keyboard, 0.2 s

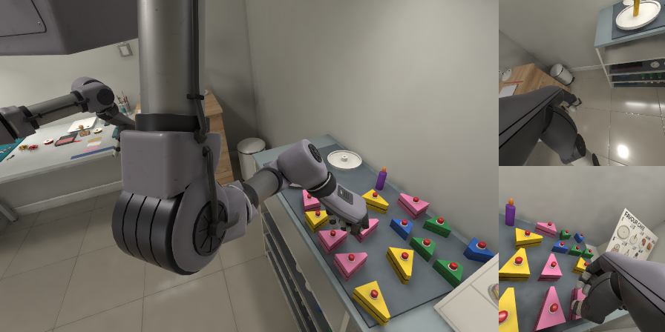R 180 486 388, 0 100 0, 95 0 -31, 19, tips 15 29 124, 22 64 125, 5 63 125, -11 40 66, -27 38 59. L -455 392 701, -19 94 -28, -49 -34 -81, 96, tips 15 12 123, 26 -105 124, 5 -106 125, -16 -106 122, -40 -102 103. Base. Camera 604, -6 58 81, 99 11 0

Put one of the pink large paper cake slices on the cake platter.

R> d7 f10 s29 e3 x4 thumb 0 2 1 index 0 -5 0 middle 0 -1 0 ring 0 -1 2 little 0 -1 1
